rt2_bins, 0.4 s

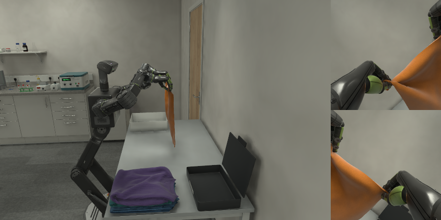R 495 -117 524, 51 9 -86, 85 14 51, 0, tips 13 40 124, 22 51 126, 2 49 125, -12 47 121, -27 49 110. L 498 107 524, 50 -10 -86, -85 16 -51, 0, tips 14 -40 126, 22 -52 126, 4 -49 127, -13 -47 122, -27 -48 109. Base. Camera 421 -1646 852, 3 95 -30, 100 -3 -2

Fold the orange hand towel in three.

0 84 129 129 125 146 128 255 128 128 128 128 128 128 128 128 128 128 128 128 128 128 128 85 128 128 133 145 128 253 128 128 128 128 128 128 128 128 128 128 128 128 128 128 128 128 128 128
